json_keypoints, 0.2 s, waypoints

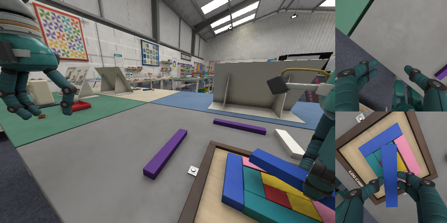R 335 -176 81, 0 0 -100, 63 -77 0, 24, tips 0 -22 145, 12 19 146, -12 19 147. L 416 317 132, 1 0 -100, 26 -96 0, 57, tips 0 38 145, 12 -36 147, -12 -37 147. Base. Camera 201 11 216, 94 11 -33, 11 -99 0
{"right": {"points": [334.4, -176.8, 201.2, 320.6, -159.1, 81.2, 348.8, -193.4, 81.2], "thumb": [0.0, -22.3, 145.4], "index": [11.5, 19.5, 146.2], "middle": [-11.5, 19.1, 146.9]}, "left": {"points": [415.0, 317.4, 251.8, 425.9, 279.7, 132.0, 405.6, 354.3, 131.7], "thumb": [0.0, 37.8, 145.4], "index": [11.5, -36.3, 146.6], "middle": [-11.5, -36.9, 146.6]}, "base": [0.0, 0.0, 0.000]}

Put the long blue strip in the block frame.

{"right": {"points": [300.8, -141.1, 196.2, 287.8, -131.4, 76.3, 312.8, -148.5, 76.1], "thumb": [0.0, -10.7, 141.7], "index": [11.5, 12.0, 143.6], "middle": [-11.5, 8.5, 143.2]}, "left": {"points": [415.2, 317.3, 251.2, 425.7, 280.3, 131.2, 405.0, 354.3, 131.2], "thumb": [0.0, 37.6, 145.6], "index": [11.5, -36.7, 146.7], "middle": [-11.5, -37.3, 146.7]}, "base": [-0.1, 0.0, 0.000]}
